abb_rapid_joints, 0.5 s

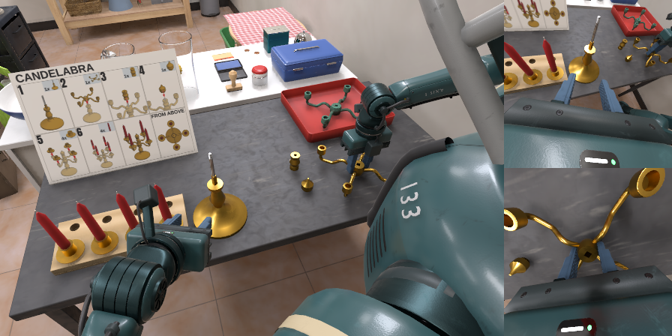R joints 66 78 -89 125 -107 74 -103, 329 -325 32, 0 0 -100, -47 -88 0, 35. L joints 21 71 -29 138 70 -44 4, 397 151 186, 50 -65 -58, -79 -61 0, 44. Torso joints 386. Base. Camera 91 284 635, 52 -48 -71, -70 -72 -3
T_ROB_R: MoveAbsJ [65.7,78.3,-89.1,124.5,-107.3,74.1,-103.4], vmax, fine, tool0;
T_ROB_R: g_MoveTo 34.8;
T_ROB_L: MoveAbsJ [21.2,70.6,-28.5,138.2,70.1,-44.5,4.1], vmax, fine, tool0;
T_ROB_L: g_MoveTo 44.4;
Set_torso [386.0];
Set_base [0.0,0.0,0.0];

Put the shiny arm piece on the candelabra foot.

T_ROB_R: MoveAbsJ [71.4,81.2,-83.2,128.7,-99.4,82.6,-104.2], vmax, fine, tool0;
T_ROB_R: g_MoveTo 0.0;
T_ROB_L: MoveAbsJ [21.0,70.8,-28.5,138.2,70.1,-44.3,4.0], vmax, fine, tool0;
